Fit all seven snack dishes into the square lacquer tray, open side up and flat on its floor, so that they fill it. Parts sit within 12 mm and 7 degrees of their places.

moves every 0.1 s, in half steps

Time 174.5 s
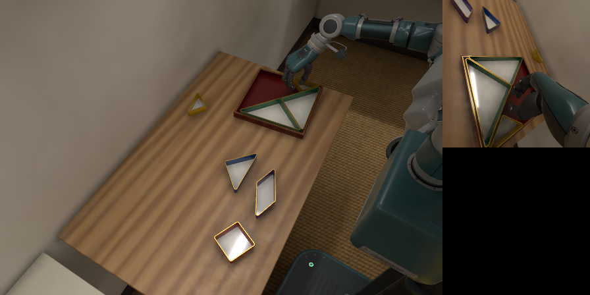C554 R558705465505600503404506472020t515529625i523564625m506565625r490540566l479539560e647642433

R461496428500520506500
R459498423498522507500
R459498423500522506500
R458498425501522507500
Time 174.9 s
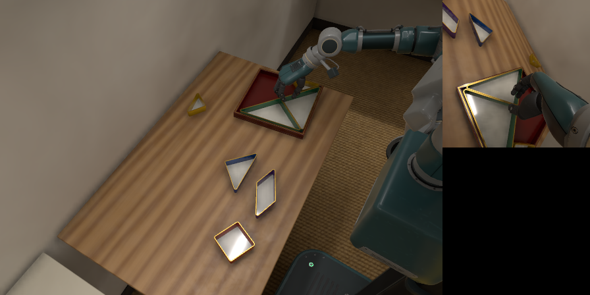C554 R549705449501600503401502488020t515529625i523564625m506565625r490540566l479539560e650641432

R455498424501520507500
R458498425500520506500
R458498425500522506500
R459500426500522506500e474506516
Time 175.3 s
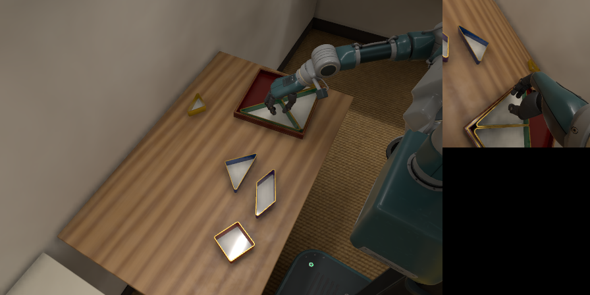C554 R539705433497600504400497504020t515529625i523564625m506565625r490540566l479539560e647642434

R459500426500522506500e464506520
R458500427501522507500e457508521
R461500428501522507500
R462500426498522507500
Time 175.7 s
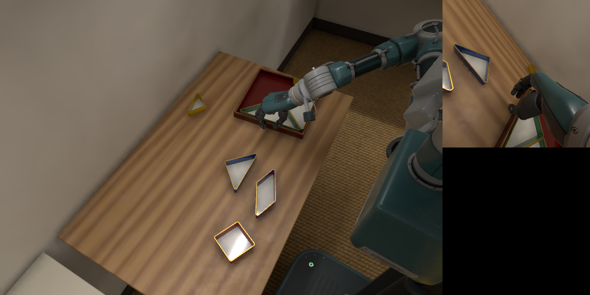C554 R530705418493600504402493520020t515529625i523564625m506565625r490540566l479539560e636645438

R462498423500522506500
R461496425500522506500
R458498425501522507500
R459500426501522507500e393538508
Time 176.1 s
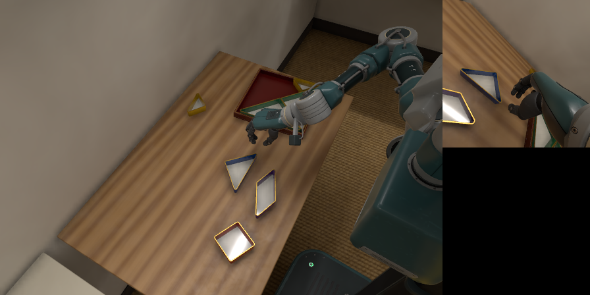C554 R521705402489599506407488536020t515529625i523564625m506565625r490540566l479539560e618652442

R461502428500520506500e388536500
R466508436501516504500
R471514445501514504500
R482522457500510503500
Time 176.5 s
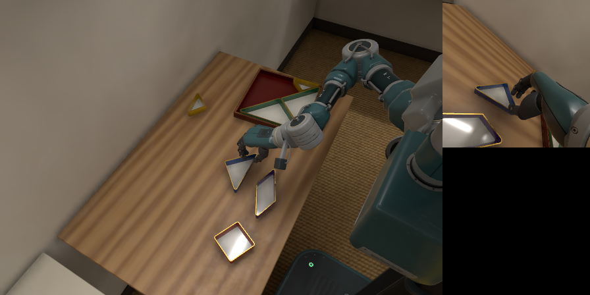C554 R514707389486599507413484546020t515529625i523564625m506565625r490540566l479539560e595661441

R489528467500506500500
R494530479500502500500
R496526487
R499518493
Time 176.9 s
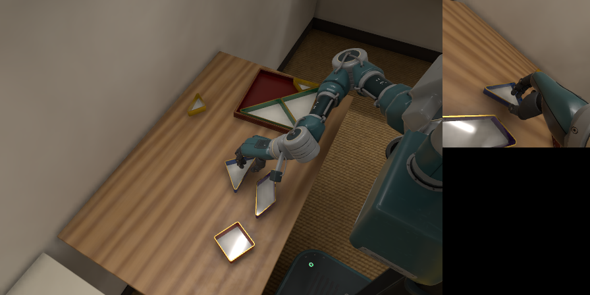C554 R513713386486599507414485548020t515529625i523564625m506565625r490540566l479539560e590667438

R499510496
R499506496
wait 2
R501498499
hold
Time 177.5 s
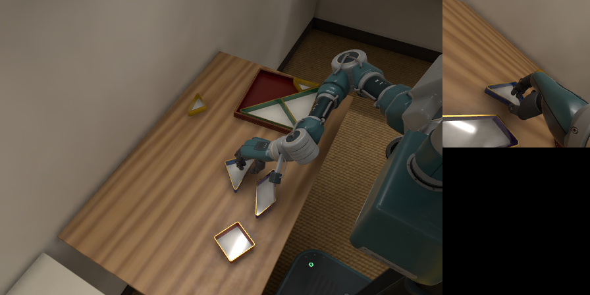C554 R513714386486599507414485548020t515529625i523564625m506565625r490540566l479539560e589667438

R500502497
R500508497
R499512499
R500510500e501498499
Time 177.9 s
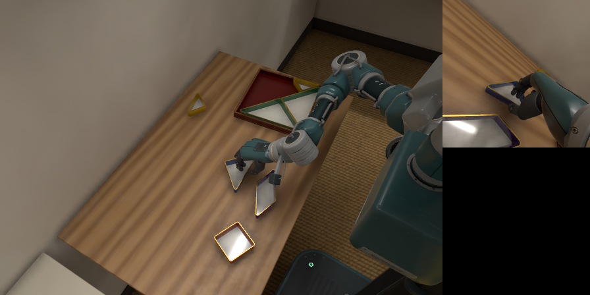C554 R513716386486599507414485548020t515529625i523564625m506565625r490540566l479539560e590668438

R501510499e501498499
R500510497e501502499
R500512497
R500510497
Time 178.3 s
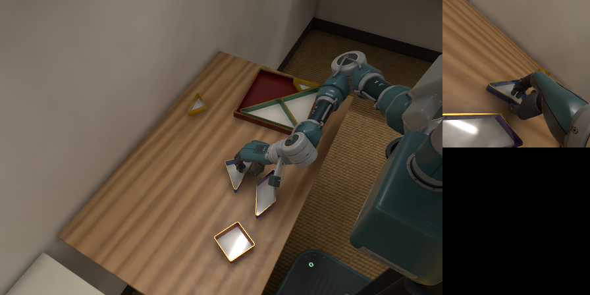C554 R512719386486599507414485548020t515529625i523564625m506565625r490540566l479539560e590669438

R500510497
R499510496
R499510496
R499510499
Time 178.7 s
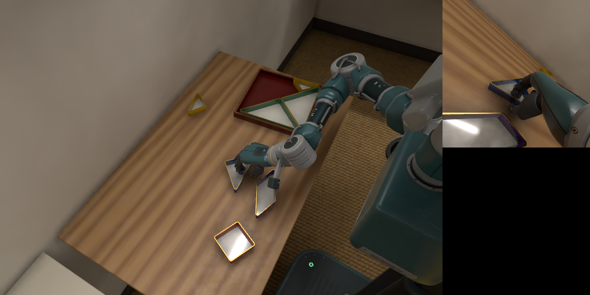C554 R512721385486599507414485548020t515529625i523564625m506565625r490540566l479539560e590670437

R499508499
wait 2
Rt500502500i500499500m500499500
Rt500506500i500495500m500495500
Rt500506500
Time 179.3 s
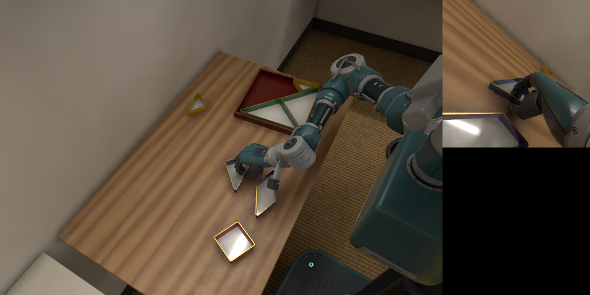C554 R512722386486599507414485548017t515531625i523563625m506563625r490540566l479539560e590670437

Rt500506500i500495500m500495500
Rt500506500i500495500m500495500
Rt500506500i500495500m500495500
Rt500506500i500495500m500495500
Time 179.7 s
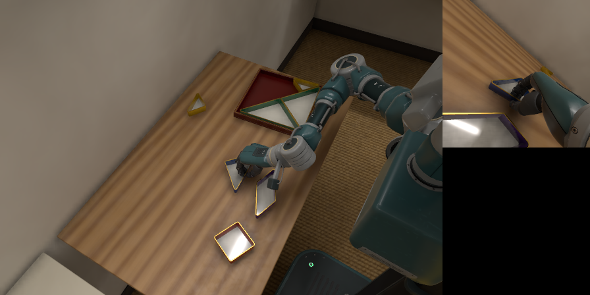C554 R512722386486599507414485548003t515538625i523556626m506557626r490540566l479539560e590670437

Rt500502500i500495500m500495500
Rt500505498i500498499m500499499
Rt501517493i498493497m500494496r500500498l500500498
Rt503528487i497489494m499489493r500500497
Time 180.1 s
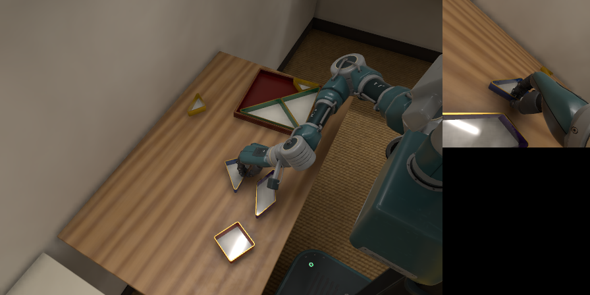C554 R512722386486599507414485548000t515540625i524554626m506555625r490540566l479539559e590670437

Rt504532484i497485493m499486492l501500497
Rt504530485i497485493r500500497
Rr500500497l501501497
Rm499486492
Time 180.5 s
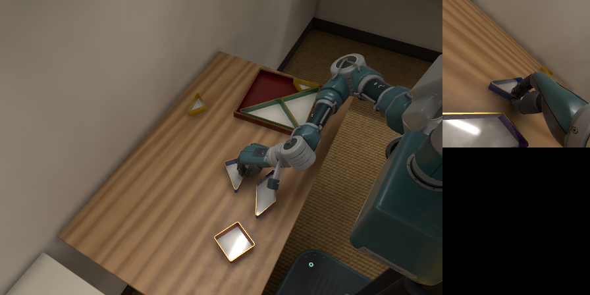C554 R512722386486599507414485548000t515542624i524554625m506555625r490540562l479539556e590670437

Rr500500497l500500498
Rl500500498
Rr500501497l500500498
hold
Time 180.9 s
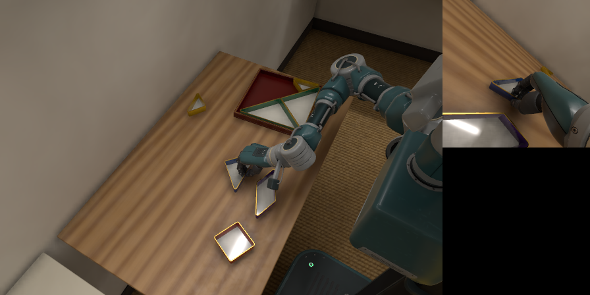C554 R512722386486599507414485548000t514542624i524554625m503554625r490540558l479540553e590670437

R501496499l500501498
R501492499
R499486499503500500500r500501499
R499480499
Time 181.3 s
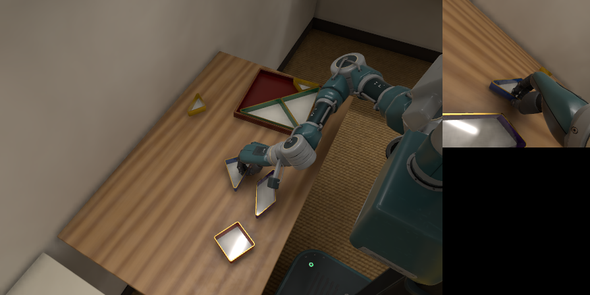C554 R512720386486599508414484548000t514542624i524554625m503554625r490541557l478541552e590670437

R500476497
R502470496501500501500r499501499l500501499
R504466496e500482506
R503464500501502504500e501478507
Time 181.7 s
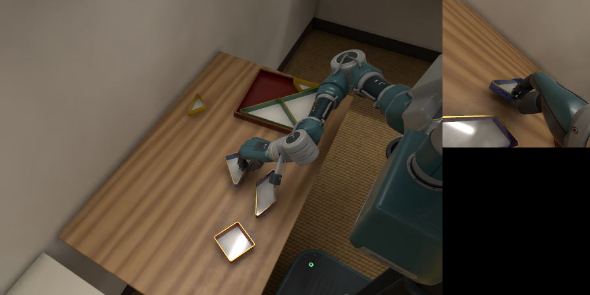C554 R512713386485599509414483548000t514542624i524554625m503554625r490542556l478542551e589667438

R501466507
R505470514501504501500
R508474523501506501500
R511482533501508501500
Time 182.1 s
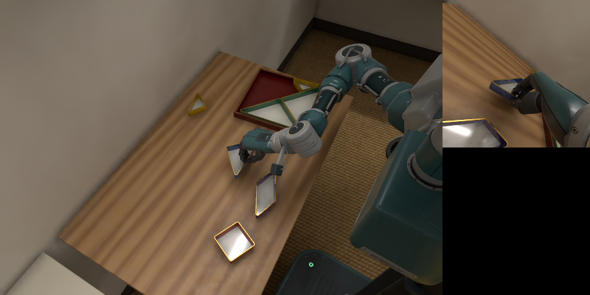C554 R513708390484598510416481551000t514542624i524554625m503554625r490542556l478542551e591664439

R512486546501510501500i496484492r500501500
R513492553500512500500
R515496557500514500500
R519498559500514500500
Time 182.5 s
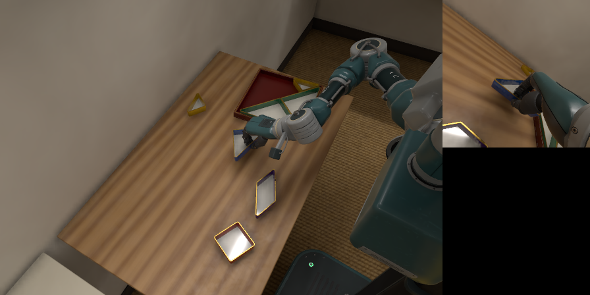C554 R517706403485598511421481559000t513542624i518555625m503553624r490543556l478542551e601660441

R520498560500514500500e552474506
R519498562501514501500
R519498562501514501500
R521500562500514500500
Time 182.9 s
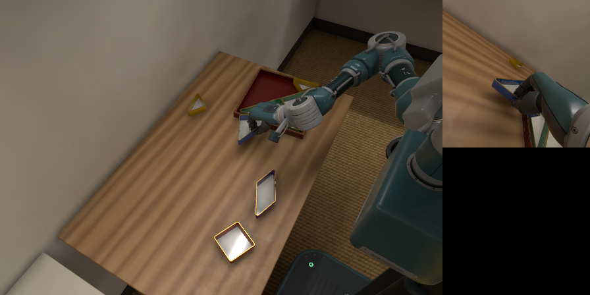C554 R521706417486598512428481567000t513542624i518555625m503553624r490543556l478542551e612656442

R520500563500514500500t504529486
R517500563500514500500
R519500562501514499500
R520498563501516499500
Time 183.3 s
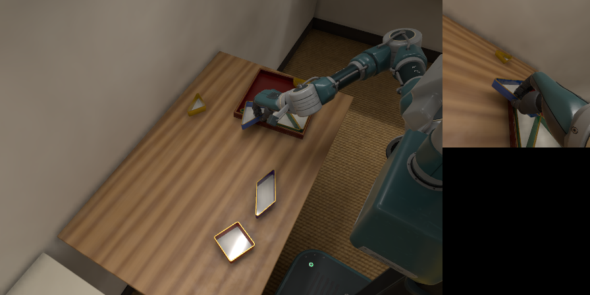C554 R525707431488598514435482574000t513542624i518555625m503553624r490543556l478542551e621653442

R519496562500516500500
R517496560501514501500
R514500560501514501500
R514498563500514500500t503528486i502482492m502487493
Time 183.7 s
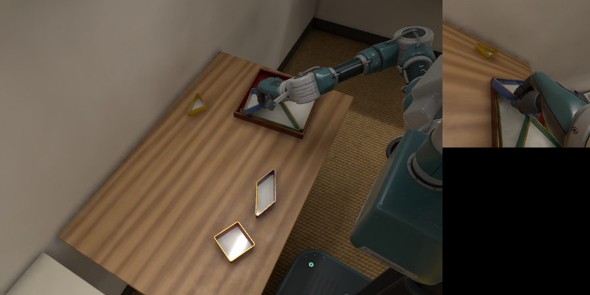C554 R529707445489598515444482581000t513543624i518555625m503553624r490543556l478542551e627651441

R516496562500514500500e519486497
R519494562501514501500e519482497
R517494557501514501500t501528486i498485493m498487493
R517498557500514500500
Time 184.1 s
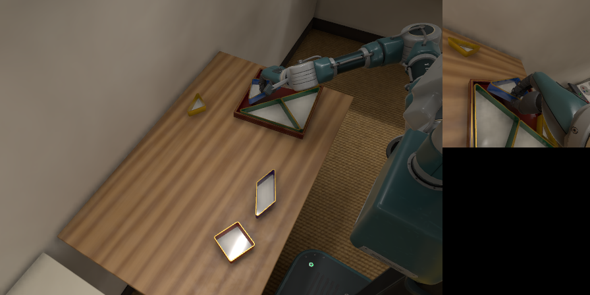C554 R532706459490598516453482586000t514542624i525553625m506555626r490543556l478542551e630648440

R517500557500514500500
R519500559500514500500t503528486i495487494m500485491
R517496560501514499500
R515496557501514499500
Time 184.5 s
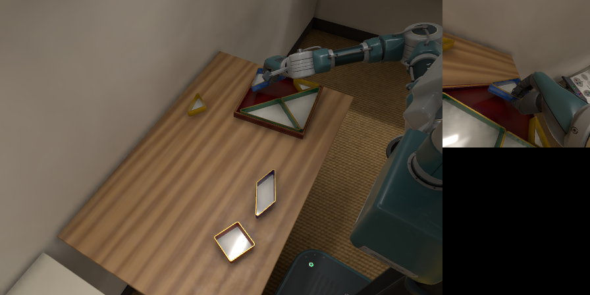C554 R536707473493598516462482591000t513542624i523554625m504555625r490543556l478542551e632648440

R512500549501512501500
R510506537501508501500
R509508527500506500500
R506508516500504500500
